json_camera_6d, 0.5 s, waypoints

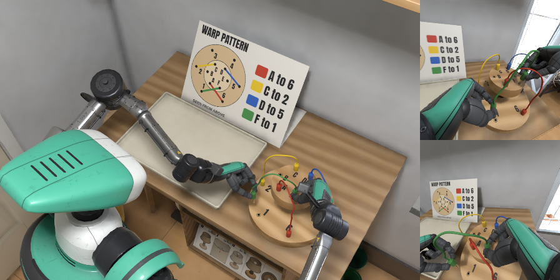R 236 144 1327, -50 13 85, 62 -63 46, 2, tips 15 35 124, 16 58 125, 7 45 63, -10 43 56, -22 42 51. L 119 150 1395, 58 74 33, -59 67 -46, 2, tips 15 -35 124, 16 -59 125, 7 -45 62, -10 -43 56, -22 -42 51. Base. Camera 1356, -5 -59 -80
{"right": {"position": [0.236, 0.144, 1.327], "rotation": [-0.603, -0.761, -0.238, 0.618, -0.635, 0.463], "gripper": 0.002, "thumb": [0.015, 0.035, 0.124], "index": [0.016, 0.058, 0.125], "middle": [0.007, 0.045, 0.063], "ring": [-0.010, 0.043, 0.056], "little": [-0.022, 0.042, 0.051]}, "left": {"position": [0.119, 0.150, 1.395], "rotation": [0.558, -0.072, -0.827, -0.591, 0.666, -0.456], "gripper": 0.002, "thumb": [0.015, -0.035, 0.124], "index": [0.016, -0.059, 0.125], "middle": [0.007, -0.045, 0.062], "ring": [-0.010, -0.043, 0.056], "little": [-0.022, -0.042, 0.051]}, "base": [0.000, 0.000, 0.000]}

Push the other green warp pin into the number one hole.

{"right": {"position": [0.234, 0.150, 1.333], "rotation": [-0.603, -0.762, -0.237, 0.618, -0.634, 0.464], "gripper": 0.000, "thumb": [0.020, 0.062, 0.112], "index": [0.021, 0.032, 0.113], "middle": [0.007, 0.045, 0.063], "ring": [-0.011, 0.043, 0.056], "little": [-0.021, 0.041, 0.051]}, "left": {"position": [0.119, 0.149, 1.395], "rotation": [0.558, -0.071, -0.827, -0.591, 0.666, -0.456], "gripper": 0.000, "thumb": [0.016, -0.046, 0.121], "index": [0.018, -0.049, 0.121], "middle": [0.007, -0.044, 0.063], "ring": [-0.011, -0.043, 0.055], "little": [-0.021, -0.041, 0.052]}, "base": [0.000, 0.000, 0.000]}
